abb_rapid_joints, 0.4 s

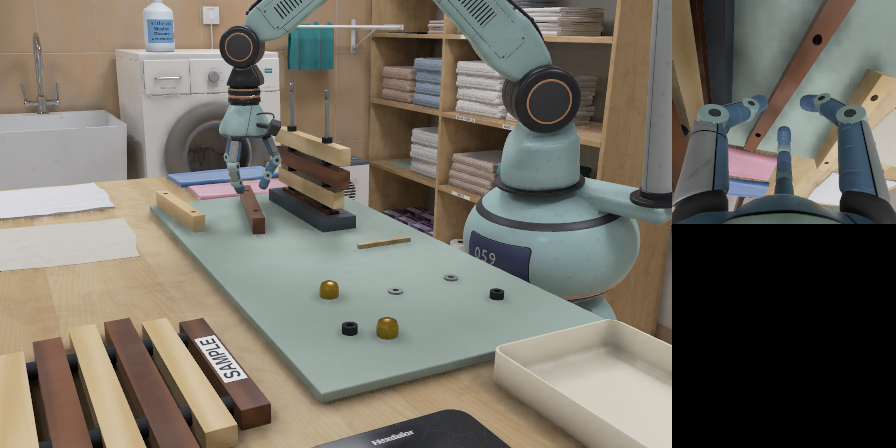R joints 37 31 93 6 51 -16, 419 -319 79, 0 0 -100, 91 -41 0, 43, tips 0 -30 147, 25 15 147, -25 15 147. Torso joints 280. Base. Camera 1039 795 363, -58 -77 -28, -80 60 1
MoveAbsJ [36.7,30.9,92.6,5.8,50.7,-15.7], vmax, fine, tool0;
g_MoveTo 42.9;
Set_thumb [0.0,-29.8,147.0];
Set_index [25.5,14.8,146.9];
Set_middle [-25.1,14.8,146.8];
Set_torso [280.0];
Set_base [0.0,0.0,0.0];

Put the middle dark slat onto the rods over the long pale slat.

MoveAbsJ [36.5,32.2,93.3,6.0,48.7,-15.9], vmax, fine, tool0;
g_MoveTo 43.1;
Set_index [25.8,14.9,147.2];
Set_middle [-25.1,15.2,147.1];
